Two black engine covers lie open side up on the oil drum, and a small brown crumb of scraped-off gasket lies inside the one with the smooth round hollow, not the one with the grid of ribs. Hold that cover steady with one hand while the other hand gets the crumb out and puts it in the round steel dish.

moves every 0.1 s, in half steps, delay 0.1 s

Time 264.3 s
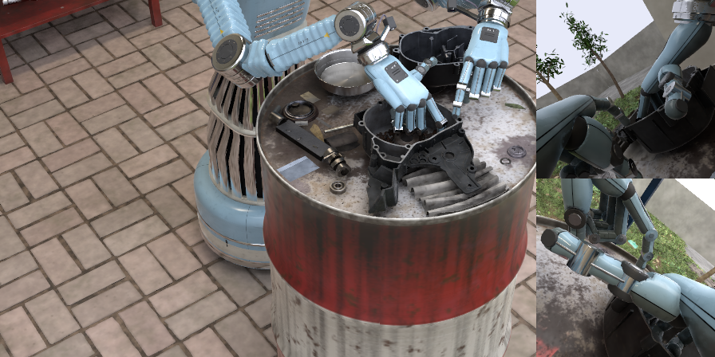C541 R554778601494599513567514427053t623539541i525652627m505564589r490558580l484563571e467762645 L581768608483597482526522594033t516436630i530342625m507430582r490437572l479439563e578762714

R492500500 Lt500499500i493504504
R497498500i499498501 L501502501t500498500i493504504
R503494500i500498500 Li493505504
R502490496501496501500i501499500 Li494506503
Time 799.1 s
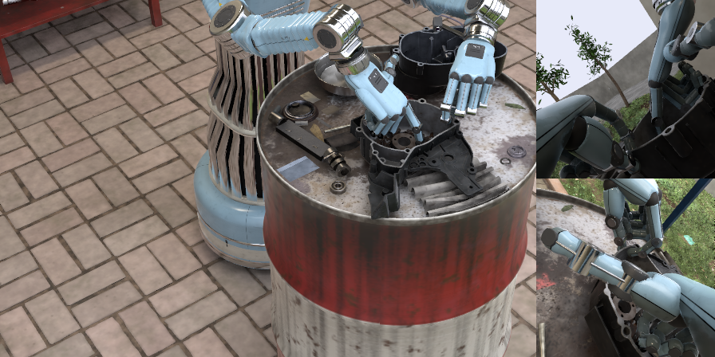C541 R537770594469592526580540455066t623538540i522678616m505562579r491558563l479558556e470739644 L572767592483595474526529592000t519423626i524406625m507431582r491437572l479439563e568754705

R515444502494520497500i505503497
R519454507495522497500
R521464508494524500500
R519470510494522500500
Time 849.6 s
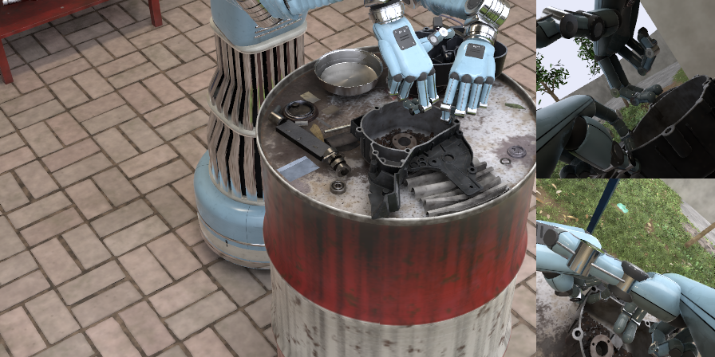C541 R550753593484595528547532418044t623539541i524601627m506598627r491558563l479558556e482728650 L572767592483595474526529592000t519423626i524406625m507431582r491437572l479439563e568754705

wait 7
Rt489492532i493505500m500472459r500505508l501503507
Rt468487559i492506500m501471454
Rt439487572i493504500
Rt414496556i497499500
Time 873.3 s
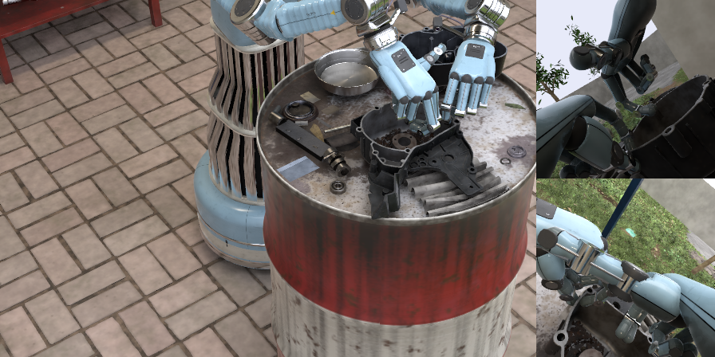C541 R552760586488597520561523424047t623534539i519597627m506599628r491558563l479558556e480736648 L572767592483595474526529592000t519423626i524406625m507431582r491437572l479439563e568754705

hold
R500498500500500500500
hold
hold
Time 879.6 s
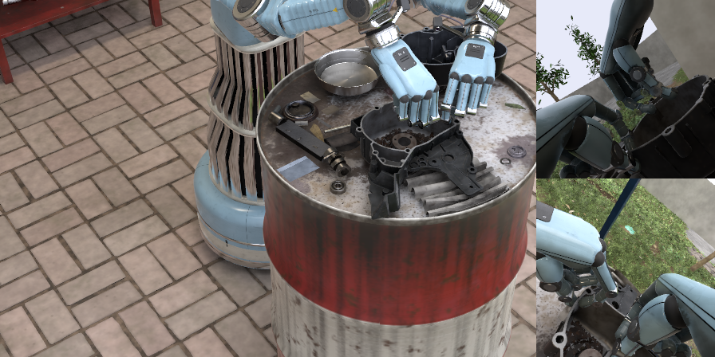C541 R552760585488597520560523424013t517552628i518594628m507570582r490563572l479561563e481735648 L572767592483595474526529592000t519423626i524406625m507431582r491437572l479439563e568754705

hold
Rt499504500
hold
Rt499504500i501494498m500499499r500500499l501500499
Rt500510500i503486495m500499496r500500496l501500497
Rt499502499i500501500m500499500r501500500l501500500
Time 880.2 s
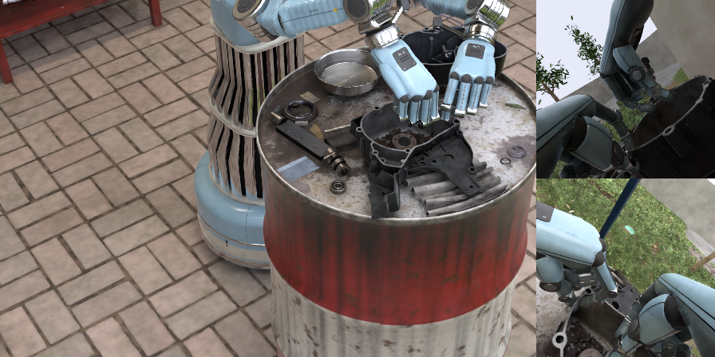C541 R552760585488597520560523424005t517558628i519589626m507570581r490563570l479561562e481735648 L572767592483595474526529592000t519423626i524406625m507431582r491437572l479439563e568754705

Ri499505502r500500501
Rt499507498
Rt499505498
Rt500510499
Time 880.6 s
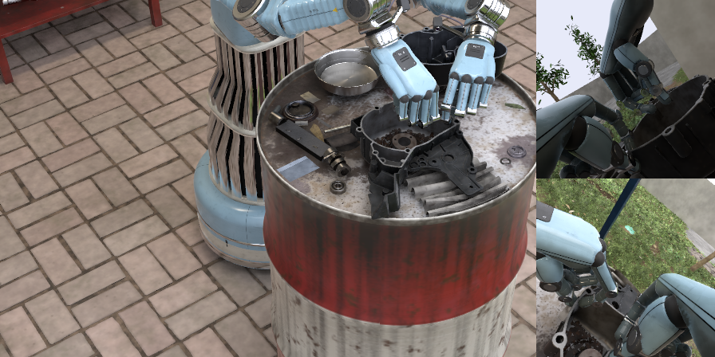C541 R552760585488597520560523424000t516566627i518593628m507569582r491563571l479561563e481735648 L572767592483595474526529592000t519423626i524406625m507431582r491437572l479439563e568754705

Rt500513499
hold
Rt508502501m498500505r500498495l501498496
Rt507493502m498503507
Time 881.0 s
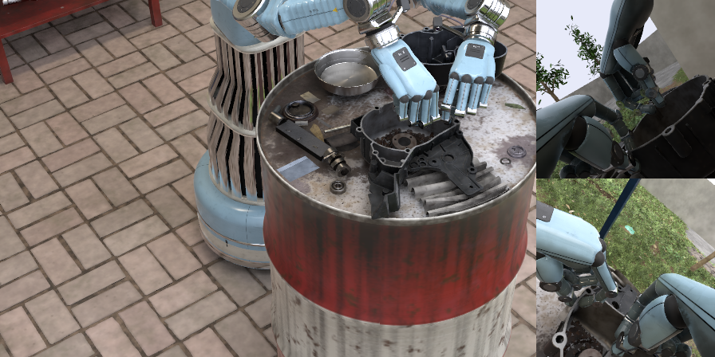C541 R552760585488597520560523424000t518574628i518594628m507571582r491563571l479560562e481735648 L572767592483595474526529592000t519423626i524406625m507431582r491437572l479439563e568754705

Rt506481503r500498495l501498496
Rt507483502m499504507r500497495l501499497
Rt507483501m499504507
Rt507483500m499505507
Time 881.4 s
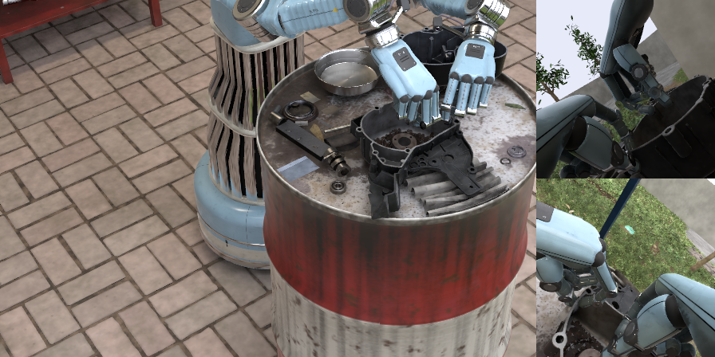C541 R552760585488597520560523424012t528555631i519596628m505572591r491559565l479558557e481735648 L572767592483595474526529592000t519423626i524406625m507431582r491437572l479439563e568754705

Rt507483499m499505507
Rt507483498m500505507
Rt508483497m500506507r499500499l501500500
Rt508483496m500506507
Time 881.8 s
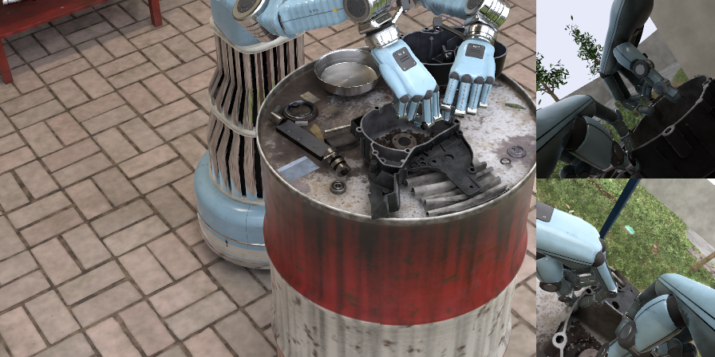C541 R552760585488597520560523424035t537535629i519596628m505575598r491558564l479558556e481735648 L572767592483595474526529592000t519423626i524406625m507431582r491437572l479439563e568754705

Rt507484495m500506507
Rt508492496m500507507
Rt508496497m500507507
Rt508496496m500508506
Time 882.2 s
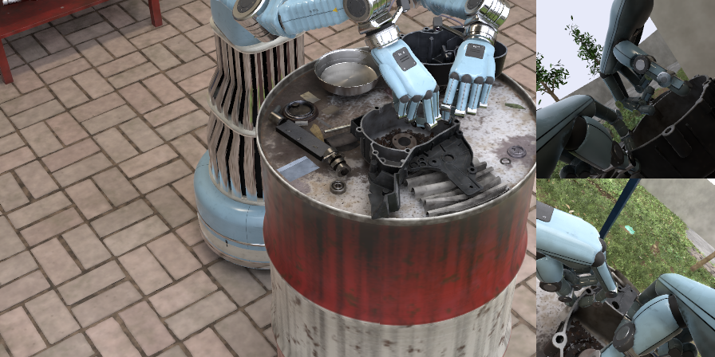C541 R552760585488597520560523424051t547521624i519596628m505581606r491558564l479558556e481735648 L572767592483595474526529592000t519423626i524406625m507431582r491437572l479439563e568754705

Rt508494495m500506506
Rt508494495m500504505
Rt508495495m500502504
Rt508497496m500502504
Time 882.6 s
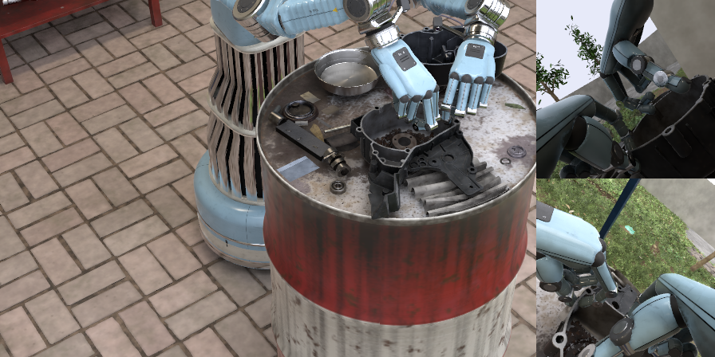C541 R552760585488597520560523424059t557515618i518594628m505587612r491558564l479558556e481735648 L572767592483595474526529592000t519423626i524406625m507431582r491437572l479439563e568754705

Rt508499496m501502504
Rt508501496m501503504
Rt508501496m501503504
Rt508501496m500502504
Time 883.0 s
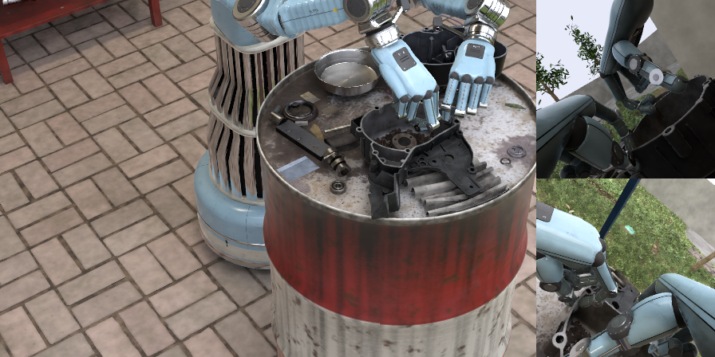C541 R552760585488597520560523424060t568516613i519594628m506590617r491558564l479558556e481735648 L572767592483595474526529592000t519423626i524406625m507431582r491437572l479439563e568754705

Rt508499495m500502504
Rt508497494m500502504
Rt507498494m501502504
Rt507500495m501502504
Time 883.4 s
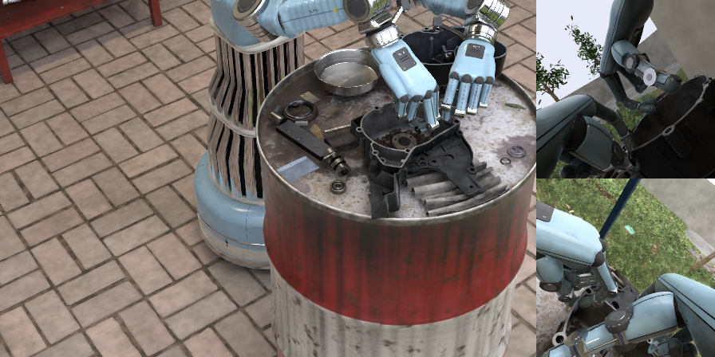C541 R552760585488597520560523424062t577514607i519593628m505592622r491558564l479558556e481735648 L572767592483595474526529592000t519423626i524406625m507431582r491437572l479439563e568754705

Rt508501495m501502504
Rt508501495
Rt507501495
Rt507501494
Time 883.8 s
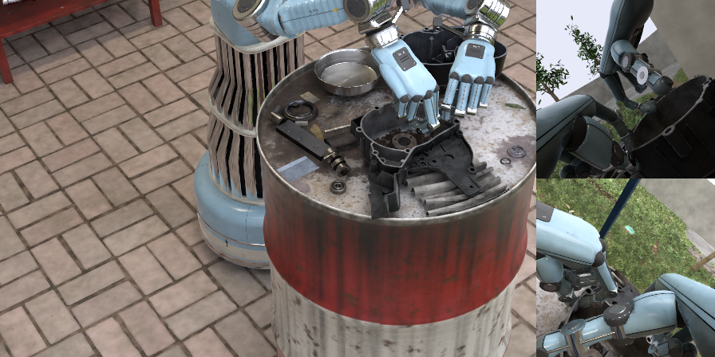C541 R552760585488597520560523424059t588519601i519592628m506596626r491558564l479558556e481735648 L572767592483595474526529592000t519423626i524406625m507431582r491437572l479439563e568754705

Rt507501494m500499500
Rt507502494
Rt506501493
Rt506500493
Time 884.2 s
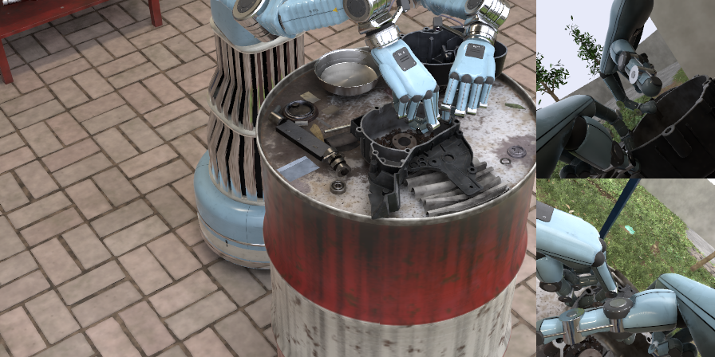C541 R552760585488597520560523424057t596520593i519592628m506596626r491558564l479558556e481735648 L572767592483595474526529592000t519423626i524406625m507431582r491437572l479439563e568754705

Rt506500493
Rt506500493
Rt505500492
Rt505500492
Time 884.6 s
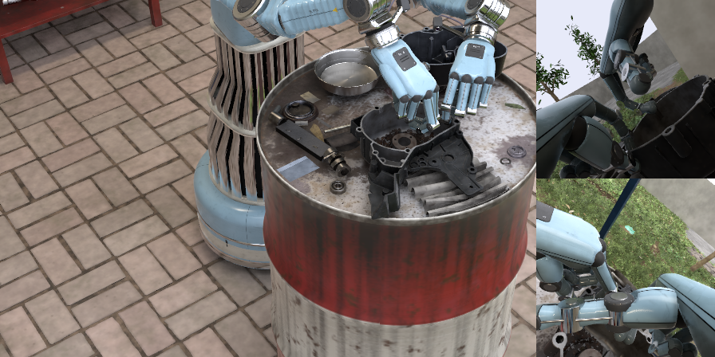C541 R552760585488597520560523424056t604521585i519592628m506596626r491558564l479558556e481735648 L572767592483595474526529592000t519423626i524406625m507431582r491437572l479439563e568754705

Rt505501492
Rt505501492
Rt504499492
Rt504498491
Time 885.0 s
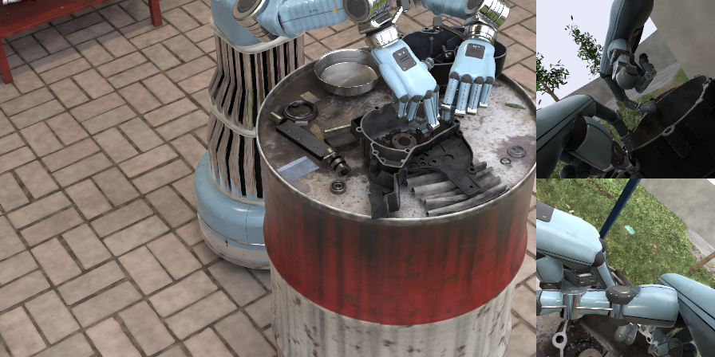C541 R552760585488597520560523424055t609522576i519592628m506596626r491558564l479558556e481735648 L572767592483595474526529592000t519423626i524406625m507431582r491437572l479439563e568754705

Rt504500491
Rt504501492
Rt504503493
Rt504503492
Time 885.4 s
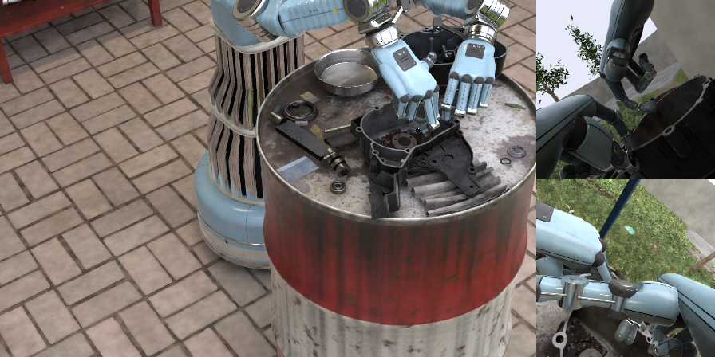C541 R552760585488597520560523424054t614523566i519592628m506596626r491558564l479558556e481735648 L572767592483595474526529592000t519423626i524406625m507431582r491437572l479439563e568754705

Rt504504492
Rt504504492
Rt503503492
Rt503503492
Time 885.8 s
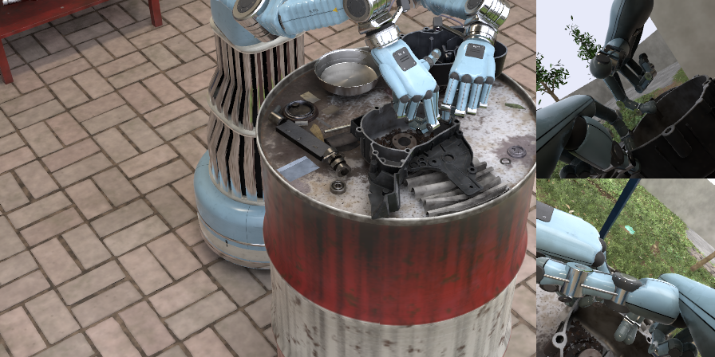C541 R552760585488597520560523424049t619528556i519592628m506596626r491558564l479558556e481735648 L572767592483595474526529592000t519423626i524406625m507431582r491437572l479439563e568754705

Rt502503492
Rt502503492
Rt502503491
Rt502501491
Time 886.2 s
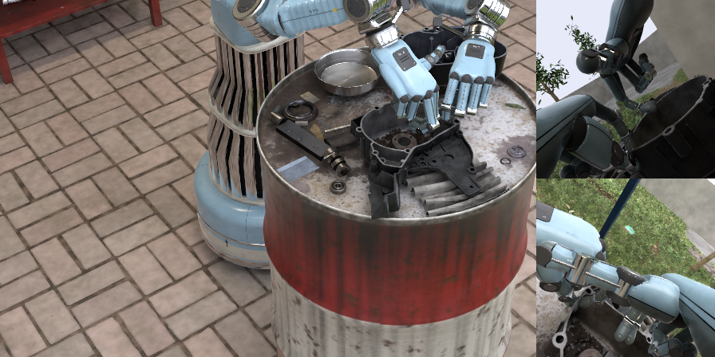C541 R552760585488597520560523424046t622532544i519592628m506596626r491558564l479558556e481735648 L572767592483595474526529592000t519423626i524406625m507431582r491437572l479439563e568754705

Rt501500493
Rt501501496
Rt500500499
hold
Rt500499500
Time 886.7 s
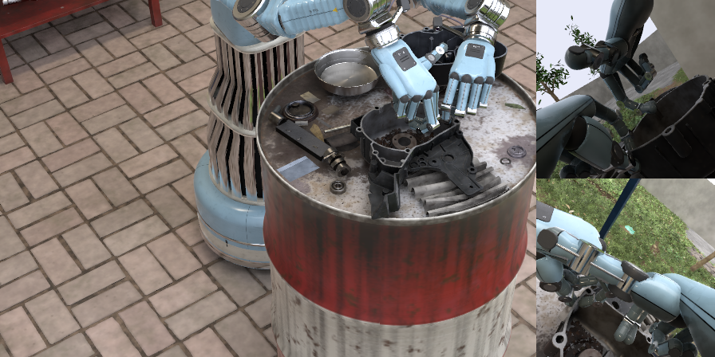C541 R552760585488597520560523424044t623533539i519592628m506596626r491558564l479558556e481735648 L572767592483595474526529592000t519423626i524406625m507431582r491437572l479439563e568754705

Rt500501500
hold
R498498504
R491490517503504503500t500502500
R481480530504508504500
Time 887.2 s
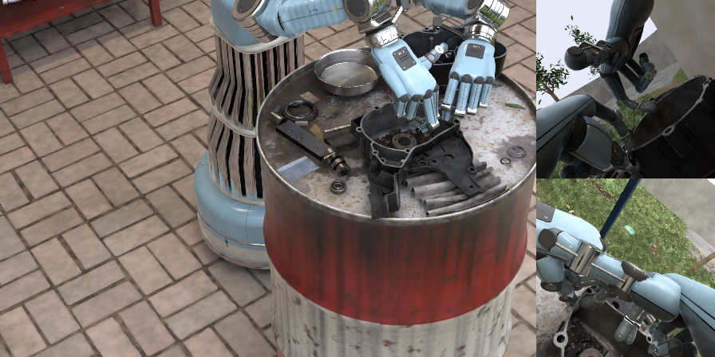C541 R552759587487597521559524423042t623536540i519592628m506596626r491558564l479558556e480736647 L572767592483595474526529592000t519423626i524406625m507431582r491437572l479439563e568754705

R477472537504508504500t500502501
R477474537505508506500
R481476533505508506500
R487480528506506503500t500501500
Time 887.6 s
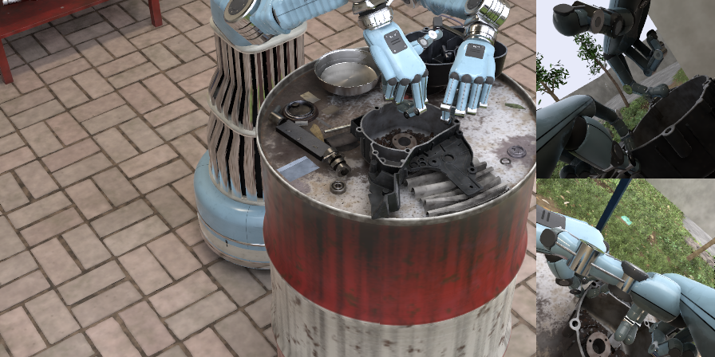C541 R547754594485596524553528420040t623538541i519592628m506596626r491558564l479558556e476735646 L572767592483595474526529592000t519423626i524406625m507431582r491437572l479439563e568754705

R492488515504502502500
hold
hold
hold
